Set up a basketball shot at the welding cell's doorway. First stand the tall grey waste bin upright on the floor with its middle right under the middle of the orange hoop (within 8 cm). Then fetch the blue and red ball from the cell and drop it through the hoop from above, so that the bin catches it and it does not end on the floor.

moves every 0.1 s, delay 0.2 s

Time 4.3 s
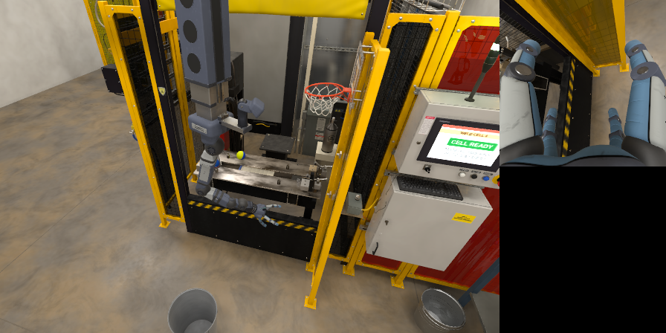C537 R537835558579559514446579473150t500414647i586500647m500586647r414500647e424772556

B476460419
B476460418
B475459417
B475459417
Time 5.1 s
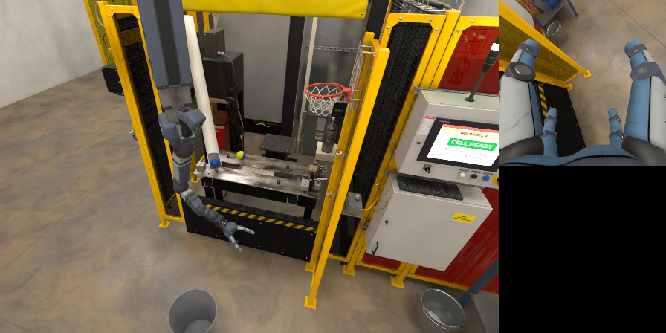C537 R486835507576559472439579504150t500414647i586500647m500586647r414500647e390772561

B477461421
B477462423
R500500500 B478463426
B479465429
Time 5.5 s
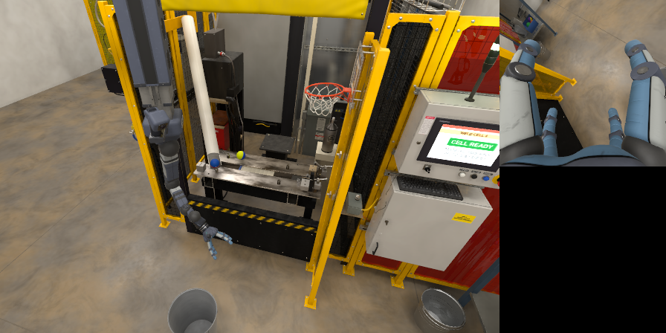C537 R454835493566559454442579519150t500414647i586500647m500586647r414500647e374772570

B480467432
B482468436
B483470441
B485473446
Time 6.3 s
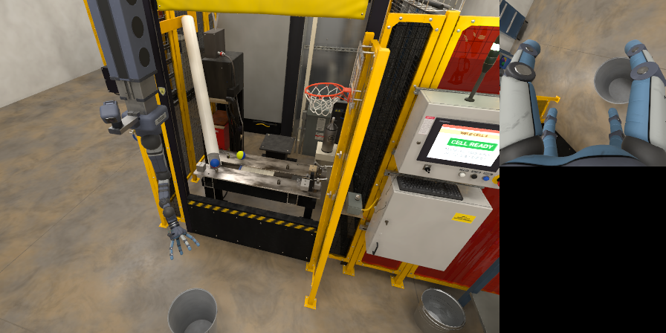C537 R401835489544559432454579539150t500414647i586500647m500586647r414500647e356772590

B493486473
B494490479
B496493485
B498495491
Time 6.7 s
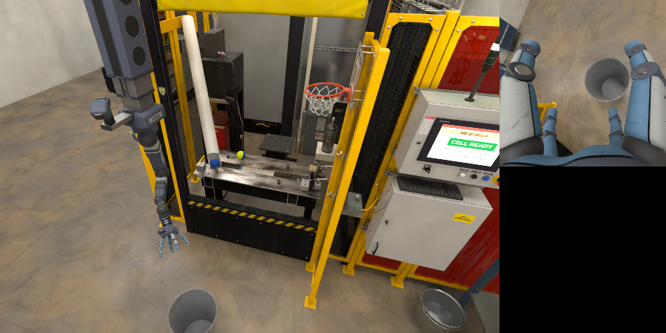C537 R386835492536559428458579544150t500414647i586500647m500586647r414500647e352772597

hold
hold
hold
hold
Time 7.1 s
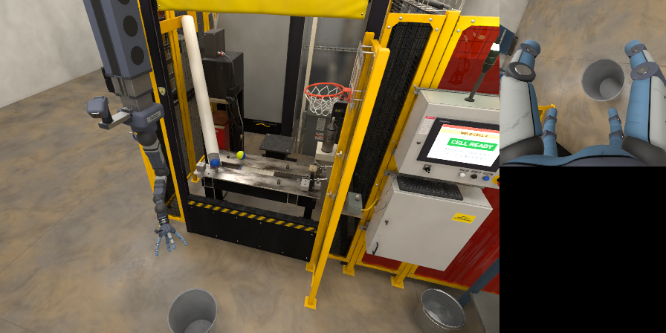C537 R382835493534559427459579545150t500414647i586500647m500586647r414500647e351772599

hold
R500501500
R500504500e500504500
R500507500e500508500
R500511500e500512500
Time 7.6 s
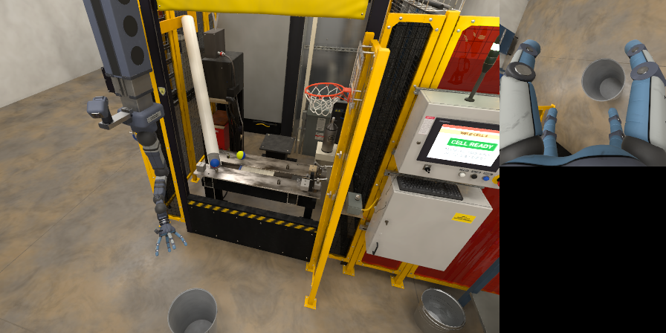C537 R382835492534559427459579545150t500414647i586500647m500586647r414500647e351772599

R500514500e500515500
R500517500e500518500
R500520500e500520500
R500523500e500521499
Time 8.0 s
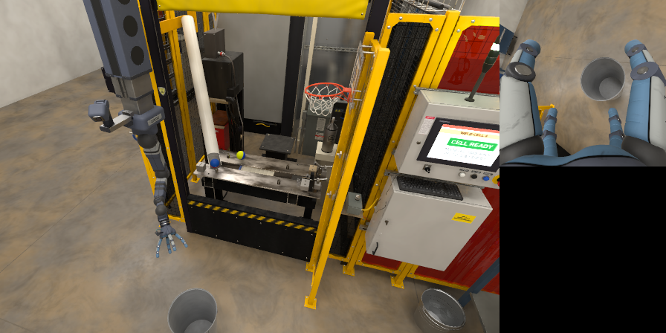C537 R382840492534559427459579545150t500414647i586500647m500586647r414500647e351777599

R500526500e500521498
R500525500e500521498
R500521500e500521500
R500520500e500521500
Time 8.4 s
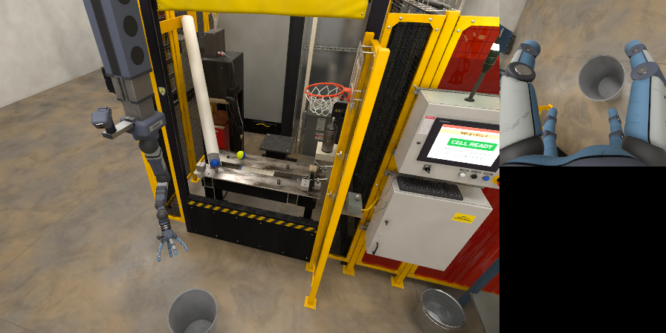C537 R382850492534559427459579545150t500414647i586500647m500586647r414500647e351786598

R500520500e500521500
R500521500e500521500
R500521500e500521500
R500521500e500521500
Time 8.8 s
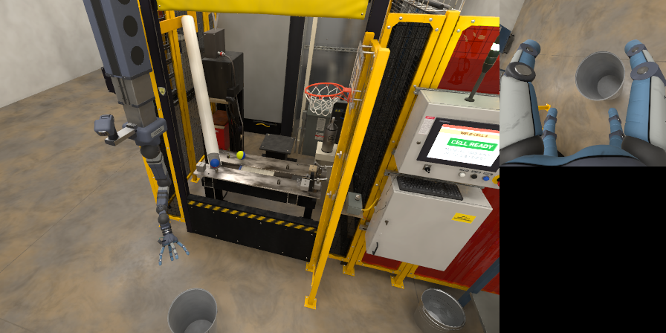C537 R382860492534559427459579545150t500414647i586500647m500586647r414500647e351795598

R500520500e500521500
R500521500e500521500
R500520500e500521500
R500521500e500521500
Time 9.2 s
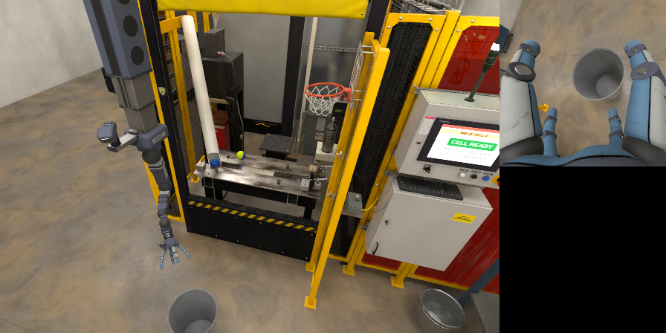C537 R382869492534559427459579545150t500414647i586500647m500586647r414500647e351805598

R500521500e500521500
R500521500e500521500
R500520500e500521500
R500520500e500521500
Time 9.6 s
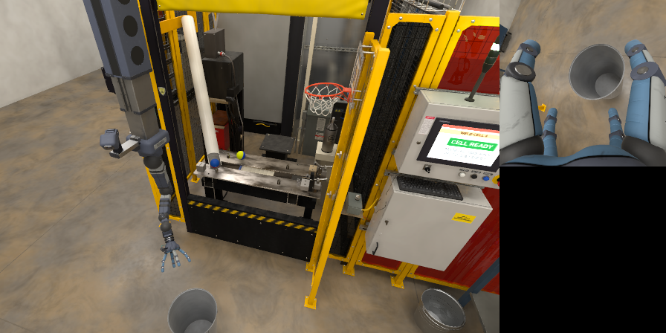C537 R382879493534559427459579545150t500414647i586500647m500586647r414500647e351814598

R500521500e500521500
R500521500e500521500
R500521500e500521500
R500522500e500521500
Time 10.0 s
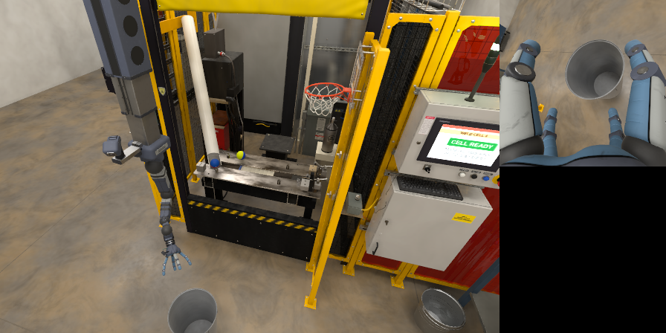C537 R382888492534559427459579545150t500414647i586500647m500586647r414500647e351823598

R500520500e500521500
R500520500e500521500
R500521500e500521500
R500521500e500521500
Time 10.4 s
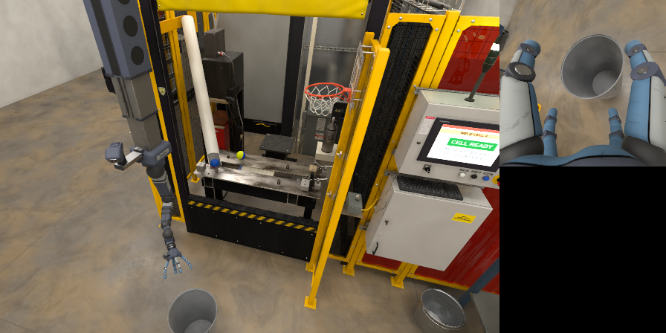C537 R382897492534559427459579545150t500414647i586500647m500586647r414500647e351833598

R500521500e500521500
R500520500e500521500
R500520500e500521500
R500522500e500521500
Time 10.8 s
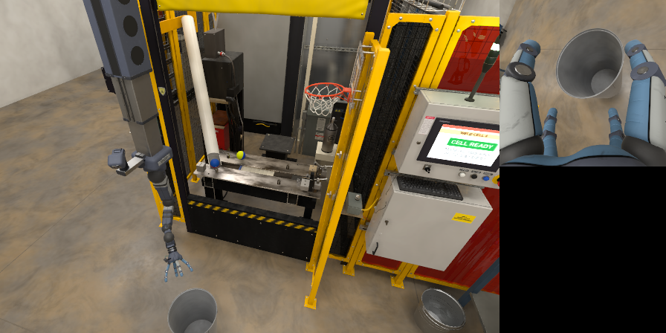C537 R382906492534559427459579545150t500414647i586500647m500586647r414500647e351842598

R500522500e500521500
R500520500e500521500
R500520500e500521500
R500520500e500521501
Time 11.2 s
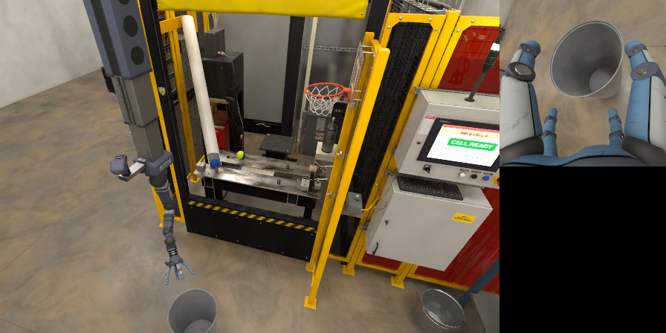C537 R382916492534559427459579545150t500414647i586500647m500586647r414500647e351851598

R500517500e500521502
R500513500e501518502
R500510500e501512501
R500507500e500506500
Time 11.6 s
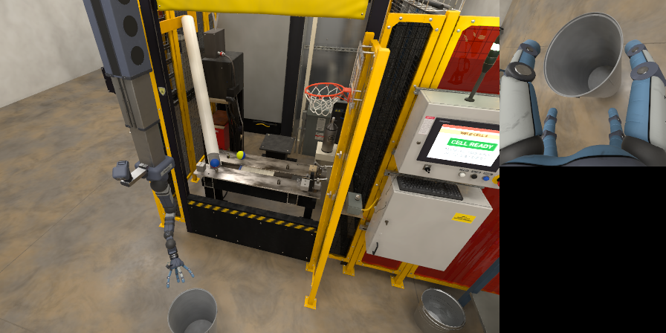C537 R382924492534559427459579545150t500414647i586500647m500586647r414500647e351861598

Re500503500
hold
hold
R502514498
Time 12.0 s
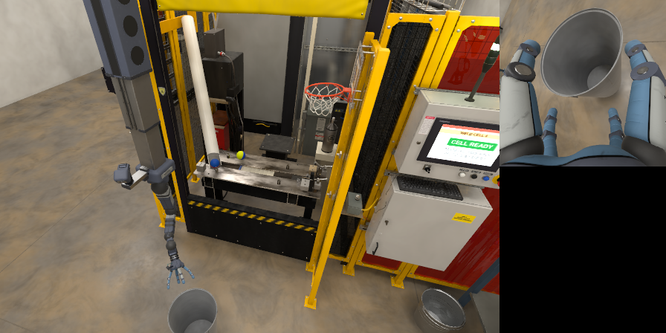C537 R382927492534559427459579545150t500414647i586500647m500586647r414500647e351864599

R504529495501500499500
R504539492501500498500
R505544492
R504543494500500499500
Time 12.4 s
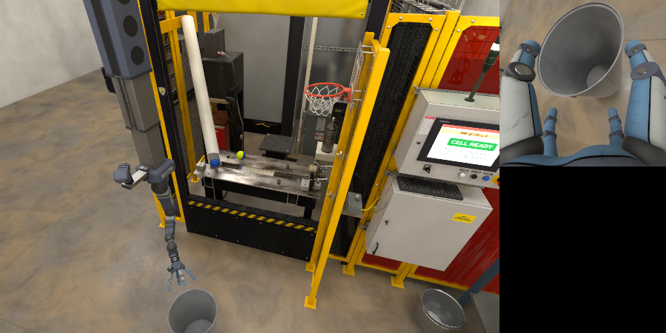C537 R383933491535559427460579546150t500414647i586500647m500586647r414500647e351865595

R503537494
R504527493501500500500
R505518491
R506512489
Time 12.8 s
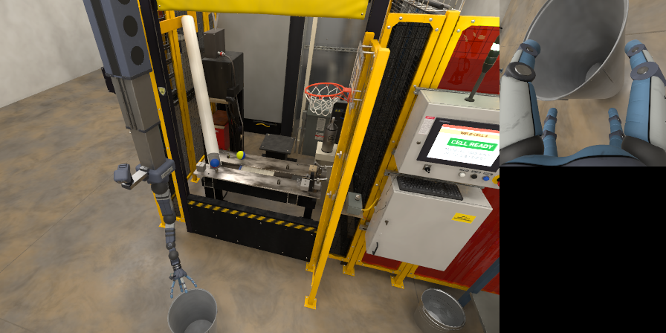C537 R385951488536558427462580545150t500414647i586500647m500586647r414500647e352868580

R505507489
R503503493
R501502498
hold
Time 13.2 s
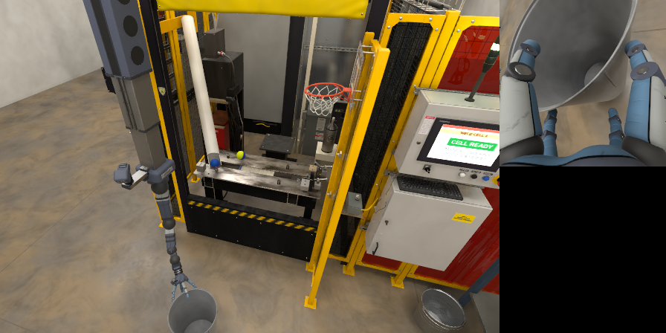C537 R387957483536559427462580546150t500414647i586500647m500586647r414500647e354868569

hold
Rt500499499i500500499m500501499r500500499
Rt500508502m500489503
Rt500521506i499500499m500486504r501500499
Rt500521506i497500500m500486504r503500500
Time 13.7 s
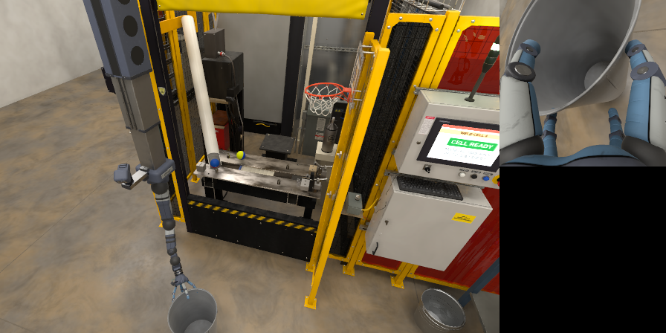C537 R388957483536559428461580546150t500414647i586500647m500586647r414500647e354868568

Rt500521505i496500501m500486503r504500501
Rt500526501i496500501m500489502r504500501
Rt500527499m500491501r505500501
Rt500527496m500494500r505500501
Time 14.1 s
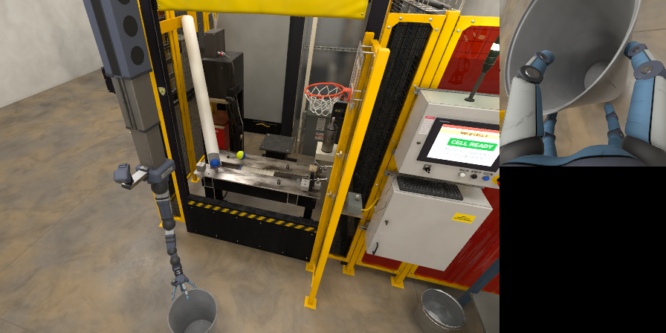C537 R388957483536559428461580546120t500435652i583500646m500571651r416500646e354868568

Rt500526493i496500500m500495500r506500501
Rt500525491m500496500r506499501
Rt500524488m500496499r506499501
Rt500522486i497499500m500496499
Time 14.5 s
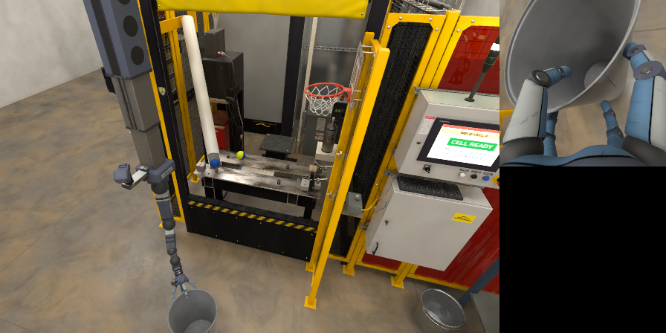C537 R388957483536559428461580546077t500468650i581500647m500562651r419500646e354868568

Rt500521484i497499501m500496499r502499501
Rt500517487m500496499r499499501
Rt500515488i497498502m500496499
hold
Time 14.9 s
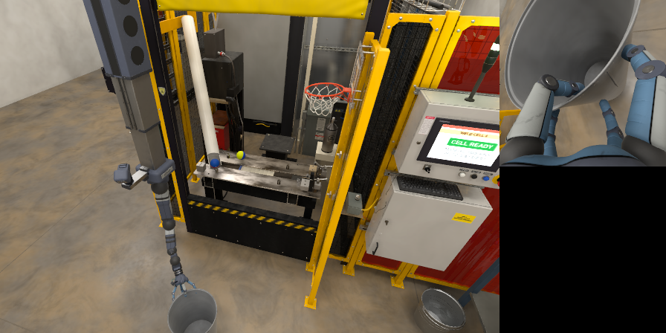C537 R388957483536559428461580546045t500496635i579501646m500557651r422500647e354868568

R500501501i500497501m500496499r501497500
Ri499494501m500496498r503494500
Ri498492501m500496499r504492500
Ri496491501m500496498r506491501
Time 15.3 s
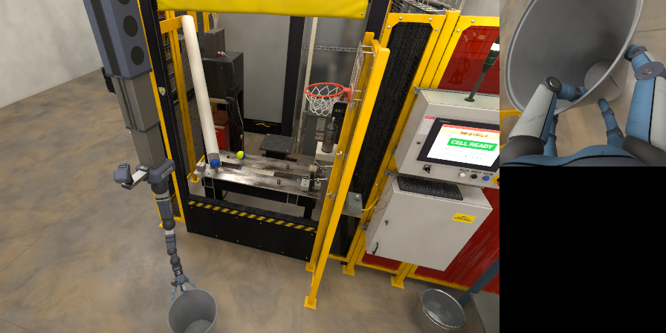C537 R388957482536559428461580546035t500501632i582503646m500552649r418503646e354868568

Ri493491502m500496498r508491502
Ri491491502r509491503
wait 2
R500497500
R500490500
R500483500
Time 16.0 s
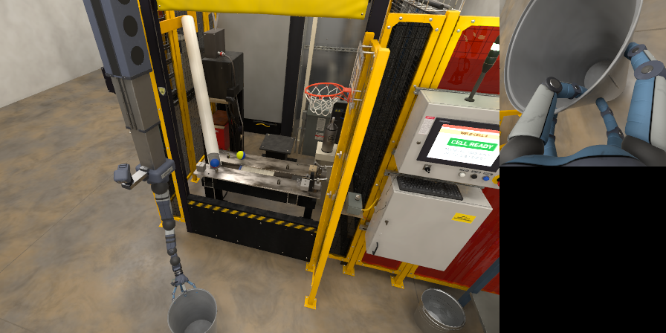C537 R388957483536559428461580547029t500501633i582500646m500545646r418500646e354868568

R500480501498500499500
R500476500
R500474499i497500501m500498501r503499501
R500479499498500499500i495501501m499495501r504499501
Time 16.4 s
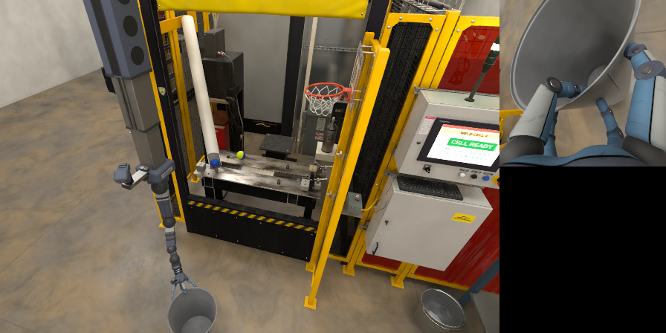C537 R388951483536559428461580546030t500500634i582500646m500547646r418501646e353868575

R500489500i494501501m498493501r505498502
Ri492498502m498492501r507496503
Ri491496503m498490500r509494503
R501499499498500499500i489493503m499488499r511493503
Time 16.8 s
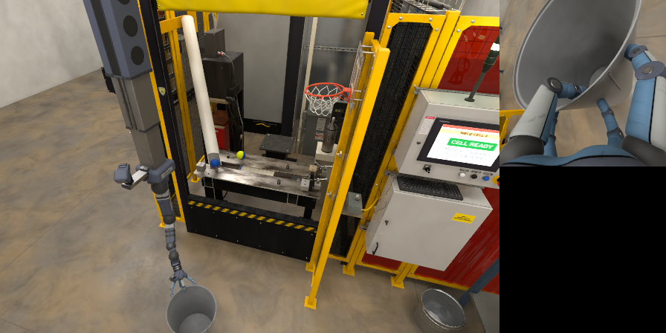C537 R388943483536559428461580546031t500501633i582502646m500549647r418502646e352868581

hold
R500499500498500499500
Ri498498501m501497498r502500500
R500500500498500499500i497497501m501498498r503500500
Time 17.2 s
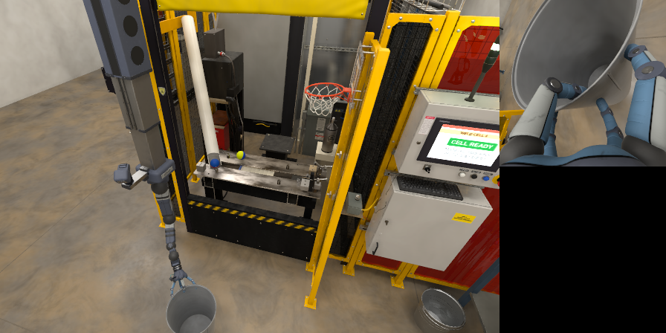C537 R388943483536559427462580546031t500501634i581502646m500547648r418500647e352868581

Ri495496502m502500498r504500500
Ri493495502m502496498r507496501
Ri492494502m501493499r508492502 B500502502
Ri490493502m501491500r509491503 B501506509
